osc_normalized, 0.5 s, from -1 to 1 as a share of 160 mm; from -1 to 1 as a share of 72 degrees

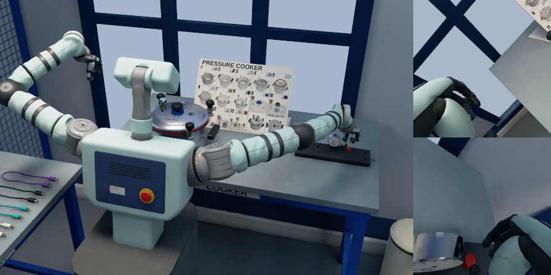R 645 -627 894, 0 0 -100, 77 -64 0, 18, tips 13 18 91, 14 60 91, 5 36 62. L 475 377 1142, 0 -1 -100, -100 0 0, 25, tips 13 -14 91, 13 -65 92, 6 -37 63. Base. Camera -1067 -563 1924, 82 25 -52, 29 -96 -1

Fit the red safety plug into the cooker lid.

[0.005, -0.008, -0.142, 0.000, 0.000, 0.000, 0.74, 0.006, 0.031, 0.000, 0.000, -0.032, 0.000, 0.000, 0.000, 0.000, 0.000, 0.000, 0.000, 0.000, 0.000, 0.000, 0.38, 0.000, 0.000, 0.000, 0.000, 0.000, 0.000, 0.000, 0.000, 0.000, 0.000, 0.000, 0.000]
